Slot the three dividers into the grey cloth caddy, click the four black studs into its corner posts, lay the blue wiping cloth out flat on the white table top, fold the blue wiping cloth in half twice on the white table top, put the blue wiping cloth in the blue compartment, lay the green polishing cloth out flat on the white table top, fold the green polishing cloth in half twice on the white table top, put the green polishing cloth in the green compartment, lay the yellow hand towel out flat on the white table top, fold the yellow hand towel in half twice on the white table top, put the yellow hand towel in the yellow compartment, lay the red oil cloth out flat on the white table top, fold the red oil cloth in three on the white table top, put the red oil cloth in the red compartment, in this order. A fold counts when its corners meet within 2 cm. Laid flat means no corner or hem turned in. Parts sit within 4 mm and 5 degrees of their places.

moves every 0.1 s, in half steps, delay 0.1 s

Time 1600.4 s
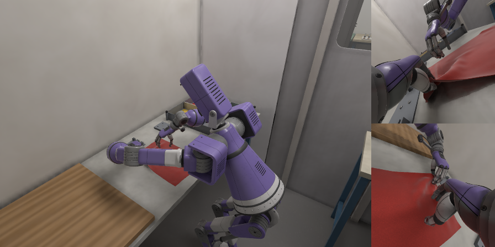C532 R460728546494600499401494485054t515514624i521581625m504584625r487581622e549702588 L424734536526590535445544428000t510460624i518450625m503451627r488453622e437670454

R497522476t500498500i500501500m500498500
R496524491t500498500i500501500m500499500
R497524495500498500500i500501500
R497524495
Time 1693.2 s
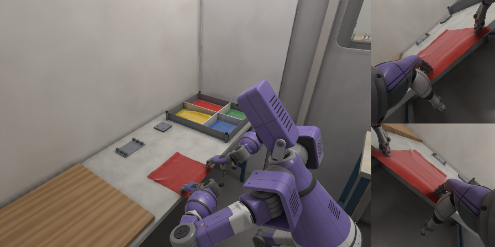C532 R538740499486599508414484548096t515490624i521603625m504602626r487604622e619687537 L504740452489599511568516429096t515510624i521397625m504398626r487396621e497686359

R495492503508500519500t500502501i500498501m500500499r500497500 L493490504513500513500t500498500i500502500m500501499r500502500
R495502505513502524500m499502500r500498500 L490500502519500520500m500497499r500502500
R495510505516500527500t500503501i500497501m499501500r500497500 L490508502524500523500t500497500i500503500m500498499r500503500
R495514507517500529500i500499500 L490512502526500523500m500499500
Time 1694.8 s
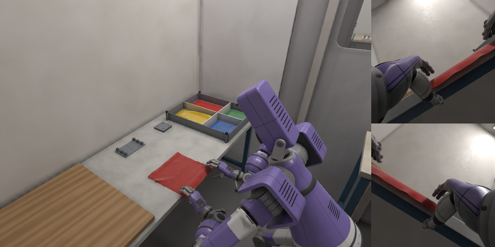C532 R531744504424550542456413524073t515503625i521592625m504591625r488589621e625709528 L497744457439550562534587464071t515496625i521410626m504409625r488410621e507707357

R483506508508500517500t500508500i500495500m500497500 L487508513513500513500t500493500i500504500m500502500
R484502510504500507500t499500500i501500500m500499500 L484502512508500507500t500499500i500503500
R488500509t500498500i500499500 L486500509t500494500m500503500
R493498506i500501500 L491498506t500503500m500501500
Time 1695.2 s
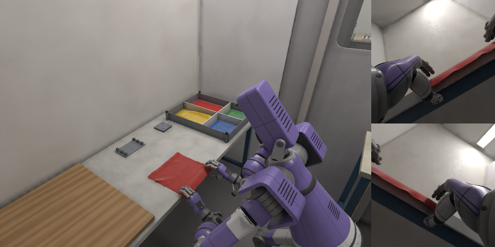C532 R528744505418537545468407518061t515511625i521586626m504587625r488588621e621712526 L494744460435536567525593474064t515491625i521413626m504412625r488412621e509711361

R496500501500500500500
R500500500t500499500
hold
hold
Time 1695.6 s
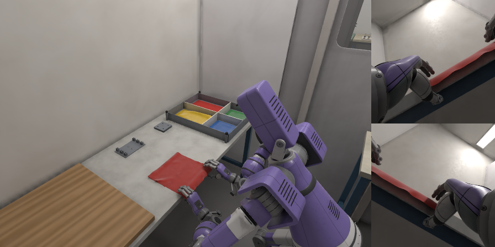C532 R527744506418536545468407517066t515507625i521587626m504587625r488588621e620712526 L493744461435536567525593474065t515494625i521413626m504413625r488412621e508711361

hold
R502498500501500504500t500504500i500496500m500496500r500495500 L502498498502500502500t500496500i500503500m500504500r500505500
R505496497503500505500t500506500i500493500m500493500r500492500 L505496497505500505500t500494500i500506500m500507500r500507500e497500505
R507492496506500509500t500511500i500489500m500488500r500489500 L507494496508500507500t500489500i500511500m500511500r500511500
R507492496507500511500t500501500i500500499m500499500r500495500 L507490494508500508500t500489500i500511500m500505500r500505500
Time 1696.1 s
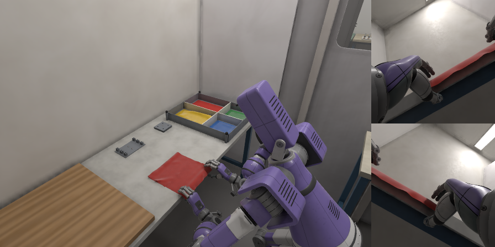C532 R528743506417533545471406516057t515511625i521582626m504582625r488582621e621712526 L494743460434533568523594476057t515490625i521417626m504418625r488417621e508711362

R505492495t500508499i500496499m500498499r500495500 L507490494505500505500t500496500i500505500m500505500r500505500
R505490495t500501500i500496500m500496500r500497500 L507492496t500497500i500505500m500505500r500505500
R505490497t500504500i500495500m500495500r500495500 L507492496t500497500
R506490499t500504500i500496500m500496500r500495500 L507492494t500496500i500505500m500505500r500505500
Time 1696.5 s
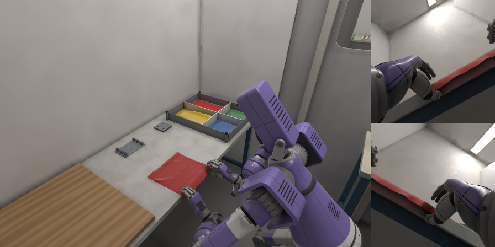C532 R529741505416529546474404514045t515517624i521576625m504577625r488576622e621713525 L495741459434529569520596479041t515482625i521426626m504426625r488425621e508712362

R506490499i500495500m500495500r500495500 L505490495t500495500m500504500r500504500
R502490500t500504500r500495500 L502488498t500497499i500503499m500501499r500506500
R496490501497500495500t500504500i500496500m500495500e497488507 L497490503495500497500t500491498i500507498m500503499r500508500
R493492504494500491500t500504500i500496500m500496500 L493492506492500493500t500496500i500502500m500503500r500502500
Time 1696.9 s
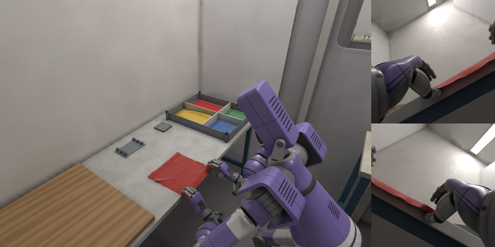C532 R530739504416530546474404514035t515521624i521571625m504571625r488569622e622712526 L496739458434529569520596479031t515477624i521431625m504430625r488431621e508711360

R493494506494500491500t500504500r500499500 L493494506492500493500t500496499i500502500m500501500r500503500
R495498505496500493500t500504499m500499500r500496500 L495496505494500493500t500502501i500498501m500500501r500498500
R498498502t500511498i500495499m500497499r500495500 L497496503497500497500t500497500i500502500m500501500r500502500
Rt500501500i500499500m500499500r500499500 Lt500491498i500505499m500503499r500503500
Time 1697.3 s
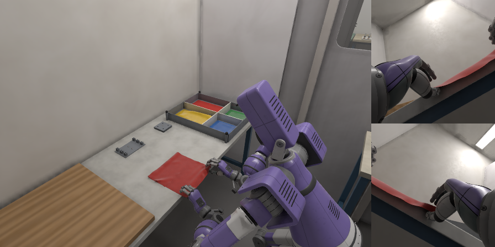C532 R529738505418536545468407517027t516526624i521568625m504568625r488566622e622709528 L495738459435536567525593474026t515473624i521433625m504431625r488434621e507709359

Rt500506499i500497499m500498499r500498500 Lt500501500i500499500m500501500r500498500
Rt499496501i500502501m500501501r500503500 Lr500497500
Rr500503500
Li500499500
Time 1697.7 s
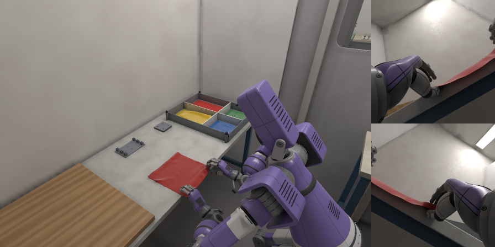C532 R529738505418536545468407517022t515529624i521566625m504567625r488566622e622709528 L495738459435536567525593474025t515473624i521433625m504433625r488433622e507708359

hold
Rt500499500
R502502498
R503504497t500498500i500501500m500501500r500501500
R505506497
R507510494r500501500
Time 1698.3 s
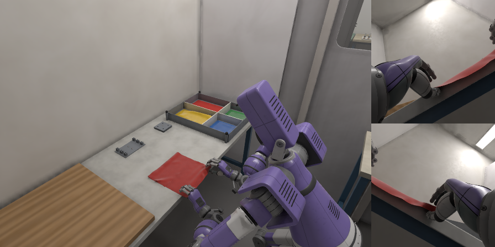C532 R529738505418536545468407517026t515526624i521568626m504568626r488568622e622709528 L495738459435536567525593474026t515474624i521433625m504433625r488432622e507708359

R503514497t500498500i500503500m500502500r500503500
R500516500i500501500m500501500r500501500
R498516502t500496500i500504500m500504500r500503500
R499516504t500499500i500501500m500501500r500501500
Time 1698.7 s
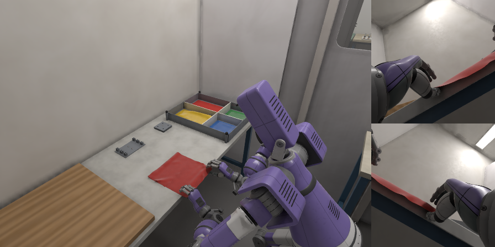C532 R530741504418536545468407517031t515524624i521570626m504570626r488571622e623711527 L495738459435536567525593474026t515474624i521433625m504433625r488432622e507708359

R498514502t500497500i500503500m500503500r500503500
R498510502
R498506500
hold
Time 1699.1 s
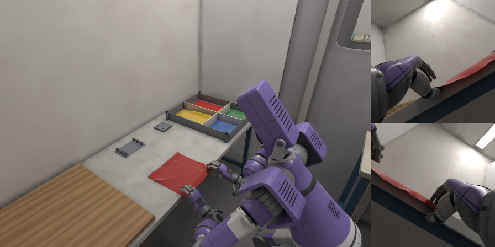C532 R530744505418536545468407517036t514521624i521573626m504573626r488573622e622712526 L495738459435536567525593474026t515474624i521433625m504433625r488432622e507708359

hold
R500500500503500503500t501502500i500497499m500497499r500498500
R500498500504500509500t501503500m500498500r500493500
R502494500504500509500t501509499i500494499m500497499
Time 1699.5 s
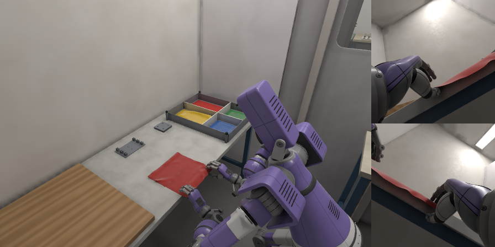C532 R529744505418535545469406516037t515521624i521573625m504573625r488573622e622713525 L495738459435536567525593474026t515474624i521433625m504433625r488432622e507708359

R503492497503500505500t500504500i500496500m500496500r500497500e492498502
R503492497t500503500i500492501m500495500r500495500
R502490500t500504501i500495501m500494501r500495500
R504490499t500503500i500496500m500495500r500495500
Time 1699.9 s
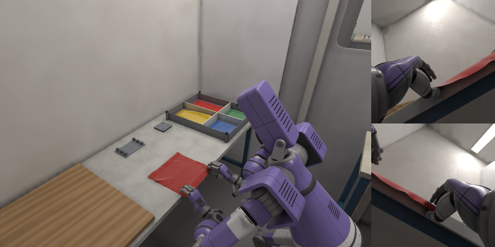C532 R530743505416530546474405514025t515527624i521566625m504568625r488567622e621713525 L495738459435536567525593474026t515474624i521433625m504433625r488432622e507708359

R505492497t500504500i500494500m500495500r500495500
R505492495t500504500m500494500r500496500
R503492495m500495500r500496500
Rt500504500m500496500
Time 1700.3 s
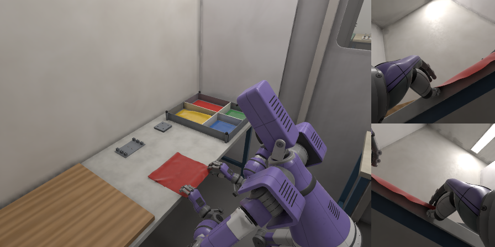C532 R531741504416530546474405514014t515531624i521559626m504561626r488560622e622712526 L495738459435536567525593474026t515474624i521433625m504433625r488432622e507708359

R502498500t500503499i500497499m500498499r500497500
Rt500511497i500492498m500496498r500493500
Rt501517494i500488496m500493497
hold
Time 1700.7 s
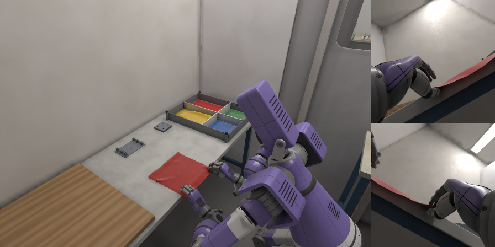C532 R531740504416530546474405514009t516534624i521556625m504559626r488556622e622712526 L495738459435536567525593474026t515474624i521433625m504433625r488432622e507708359

Rt501510497i499494498m500497499
Rt500508497i499495498r500499500
Rt500506498r500499500
Rt501507498 Lt500498500i500502500m500503500r500503500
R500496502499500496500t501508497i500494498m500497499r500499500 L502502498t500496500i500504500m500505500r500505500
R498494502497500495500t501511496i499492497m500496499 L503502495t500496500m500505500r500505500
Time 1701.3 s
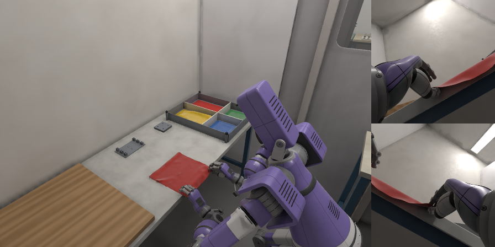C532 R531740504416530546474405514000t516539623i521553625m504555624r488551622e622712526 L495738459435536567525593474025t515474624i521433625m504433625r488433622e507708359

R498492502496500493500t501515494i499490496 L505502495t500496500i500504500m500505500r500505500
R500492502496500493500m501496498 L503502497t500497500i500504500m500505500r500505500
R500494500497500495500t502516494m501496498r500499500 L502502498t500497500i500504500m500505500r500505500
Ri499490496 Lt500496500i500504500m500505500r500505500
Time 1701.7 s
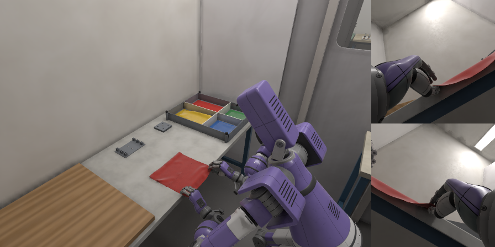C532 R531739504418535545469406517000t515539623i521553625m504554624r488550622e623710528 L495738458435536567525593474015t515469624i521438625m504440625r488439622e508709359

Li500504500m500505500r500505500
Ri499489496m500495498 Lt499496500i500504500m500505500r500505500
Lt499496500i500505500m500505500r500505500
Lt500496500i500505500m500505500r500505500
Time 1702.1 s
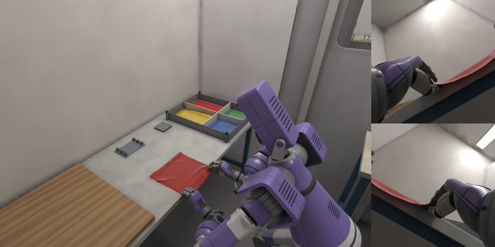C532 R531739504418537545468407517000t516540623i520553625m504553624r488549622e624710528 L495739458435536567525593474005t515465624i521443625m504446625r488446622e508709358

R500500502t501516494i500488495r500499500 Lt500496500i500505500m500505500r500505500
R498500502 Lt500496500i500505500m500505500r500504500
Lt500495500i500505499
Rm500496499 Lt500494500i500505499
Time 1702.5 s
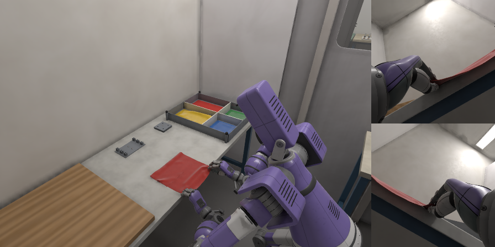C532 R531739504418537545468407517000t516540623i521553625m504553624r488548622e624709528 L495739458435536567525593474000t515462625i521448626m504451626r488452622e508709358

Li500502499
Lt501488496i499507498m500505497
R500498500i499487495r500499500 Lt502481492i498512495m501507495
L500498500t502476490i498515494m501509495
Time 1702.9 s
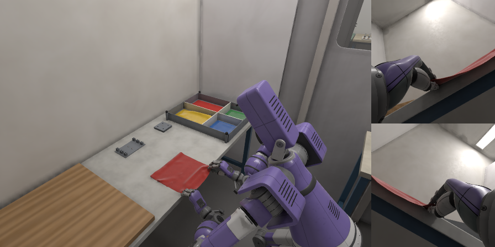C532 R531739504418537545468407517000t516540623i521553625m504552624r488548622e624709528 L495739458435536567525593474000t515461626i522448626m504451627r488453622e508709358

R500498498 L500496502
Rt501517493m500496498
hold
L498500500
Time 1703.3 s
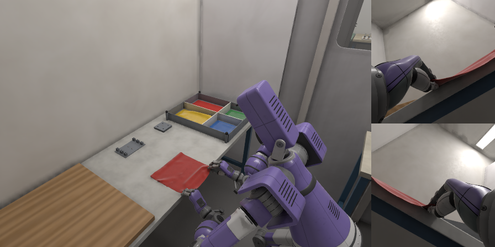C532 R531738504418537545468407517000t516540623i520553625m504551624r488547622e624709528 L495738459435536567525593474000t515460625i522449626m503452626r488453622e508709358

hold
hold
R497492505498500498500 L495492503497500497500
R492482510497500495500 L490484508495500495500
R485474514495500489500 L484476512492500493500
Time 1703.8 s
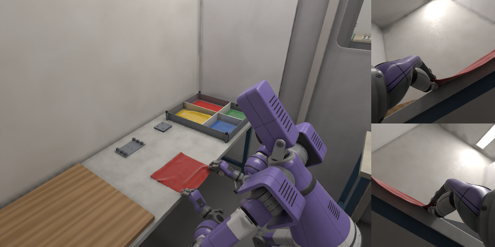C532 R531738504418537544467407518000t516540623i520553625m504551624r488547622e624709528 L495737459435537567526593473000t515460625i522449626m503452626r488453622e507708358

R479470515493500485500 L480470513490500490500
R475464518490502482500e494464520 L475464516484498485500
R476464520487504478500 L476464520482496482500e478462503
R474462522486504474500 L472462523479496480500
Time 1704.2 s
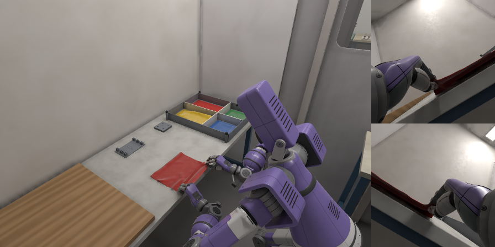C532 R527732508423548543458412523000t516540623i520553625m504551624r488547622e624703531 L490732462438547563533588466000t515460625i522449626m503452626r488453622e505703357

R470464523484502473500 L468462523479496478500
R468462522484502473500 L468462523478496476500
R467464520484504473500 L468464523478496476500
R470466521484504473500 L470466521478496476500
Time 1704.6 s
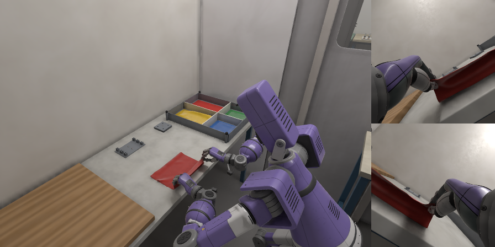C532 R521724512436566538443425534000t516540623i520553626m504551624r488547622e621694535 L484724466446566552548575454000t515460625i522449626m503452626r488453622e500694359

R472466523484504473500e472448512 L472468521478496476500
R474470522484504473500 L476472520478494476500
R474472522481506471500 L474474520478494476500t502478491e479456535
R474476520481506471500 L474476522478496474500
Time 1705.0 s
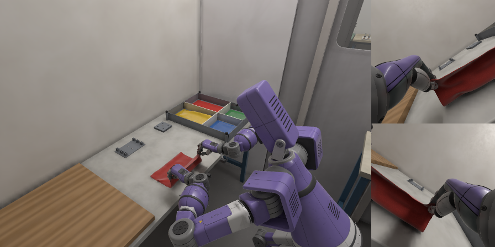C532 R515718517452582531431443543000t516540623i520553626m504551624r488547622e615684538 L478718471457582538561558446000t515460625i522449626m503452626r488453622e495687365

R476486520484504473500 L476486520478496474500
R474492520482502473500 L476494520478496476500
R472500521482504473500 L474502520478496476500
R474510520482504473500 L473510518480496474500
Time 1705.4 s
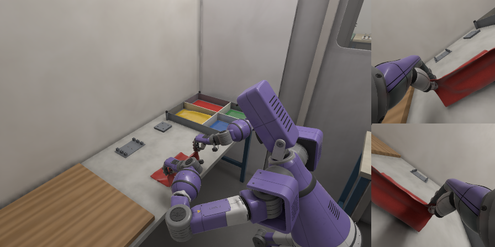C532 R510715521471594520422465552000t516541623i520553626m504551624r488547622e609676538 L474715475473593523572536440000t515460625i522449626m503452626r488453622e492679374

R474518522482504473500 L473518518480496474500
R474524522482502475500e461486488 L473524518480498476500
R471528525482502473500 L472526521480498476500
R469534525480504474500 L468530523480498476500e501490559
